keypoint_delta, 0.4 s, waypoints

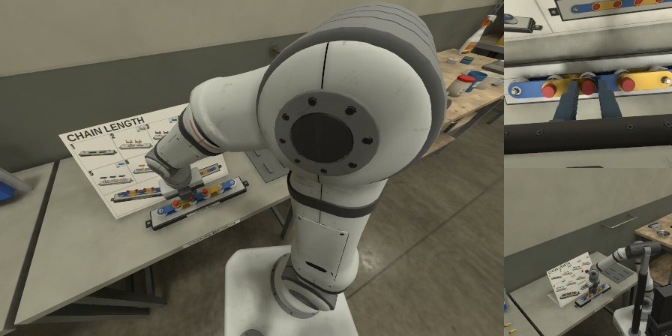R -209 507 302, -7 99 14, 89 0 45, 25. Base. Camera 1433, 0 77 64, 100 0 0

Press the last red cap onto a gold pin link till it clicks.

R505480507493500495509500503
